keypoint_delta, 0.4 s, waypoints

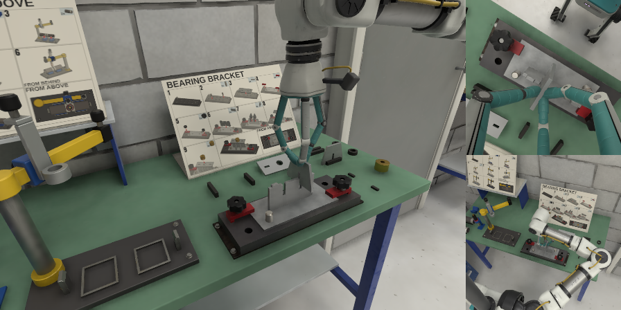R 126 268 481, 3 100 2, -89 4 -45, 1, tips 0 -10 200, 4 3 198, -5 3 198. Base. Camera 1225, -3 46 89, 100 6 0

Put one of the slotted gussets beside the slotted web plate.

R500513500515499508486500494t500522491i487482491m513483491 B500500500
